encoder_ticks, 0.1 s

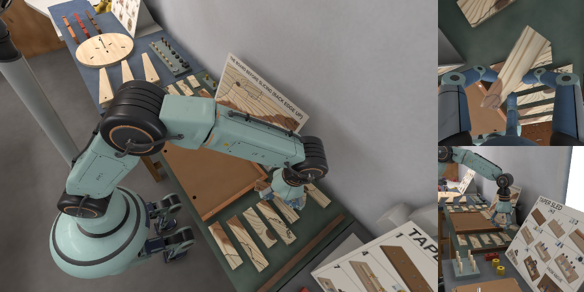R joints 27 22 83 8 65 103, 478 -231 52, 1 2 -100, -68 -73 -3, 42, tips 0 -32 133, 23 15 132, -23 15 132. Torso joints 139. Base. Camera 208 -352 693, 23 49 -84, 90 -44 0
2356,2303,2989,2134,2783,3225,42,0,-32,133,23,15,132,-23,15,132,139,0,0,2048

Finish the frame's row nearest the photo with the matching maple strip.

2349,2280,3028,2129,2782,2942,27,0,-26,131,23,10,131,-23,10,131,139,0,0,2048
